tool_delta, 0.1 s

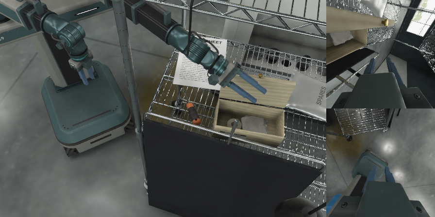R -306 930 721, 0 100 1, -56 1 -83, 24. L 289 780 536, 81 37 -45, 50 -84 21, 34. Camera 1812, -1 85 53, 100 1 0

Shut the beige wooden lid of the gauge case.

R500500500 L502505498505488496500
